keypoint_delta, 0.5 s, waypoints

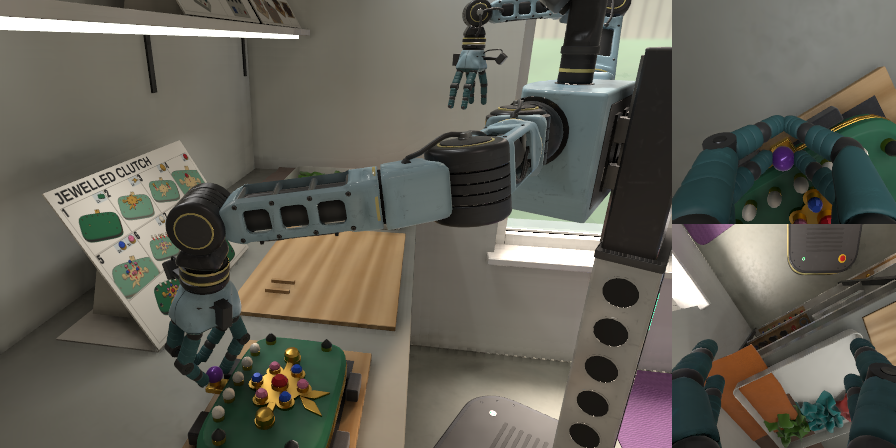R 362 149 1307, 0 100 0, -62 0 -78, 112, tips 19 -66 131, 19 66 131, -19 66 131, -19 -66 131. L -175 406 521, -10 99 9, 69 0 73, 0, tips 19 5 130, 19 -6 130, -19 -17 131, -19 16 131. Base. Camera 476, 0 36 93, 100 0 0

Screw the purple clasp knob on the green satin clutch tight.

R500500500500500500500500500 L500500499518499505502499512t500492496i500514493m500517493r500484494 B500500500
